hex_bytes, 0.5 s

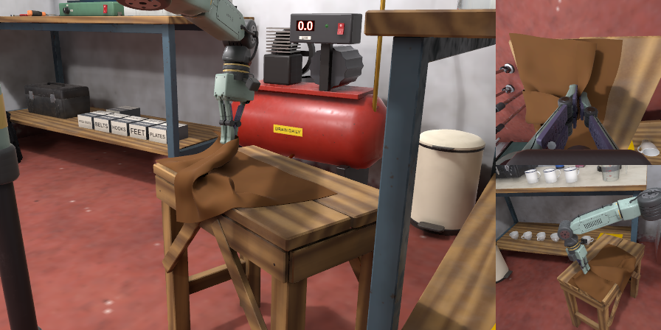R -41 271 1096, -9 97 -23, 80 20 56, 2. Camera 808, 0 30 96, 100 0 0

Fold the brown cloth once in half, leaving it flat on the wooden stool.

7FF821814800800800F71
